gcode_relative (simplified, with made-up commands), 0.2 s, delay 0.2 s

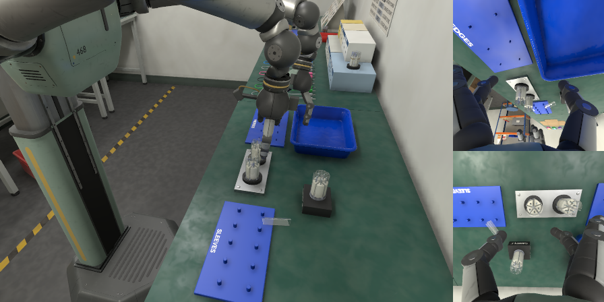R 599 -40 153, -10 -2 -99, -6 100 -2, 76, tips 0 -48 145, 23 99 132, 0 46 147, -23 98 134. L 643 202 105, -15 -34 -93, 92 -39 0, 105, tips 0 62 145, 23 -102 129, 0 -61 147, -23 -102 129. Base. Camera 664 -664 568, -21 79 -58, 97 24 -3

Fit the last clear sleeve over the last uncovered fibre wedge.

T1 G91 G1 X3.3 Y-12.9 Z-1.8 A1.3 B0.9 C7.9 S76.5
T2 G91 G1 X0.0 Y0.0 Z0.0 A0.0 B0.0 C0.0 S106.0
